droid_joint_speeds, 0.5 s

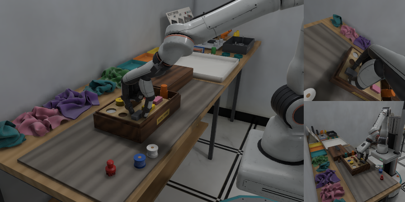R joints -27 -6 122 -43 42 42, 541 185 96, 0 0 -100, 100 -8 0, 15, tips 21 41 177, 21 92 178, 9 62 105, -14 57 92, -30 55 84. Torso joints 355. Camera 150 904 536, 38 -81 -44, -90 -43 1

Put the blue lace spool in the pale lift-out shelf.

[-0.01, -0.06, -0.10, 0.06, 0.16, -0.18, 0.87, 0.000, -0.006, 0.000, 0.000, 0.007, 0.000, 0.000, 0.000, 0.000, 0.000, 0.000, 0.000, 0.000, 0.000, 0.000, 0.000]
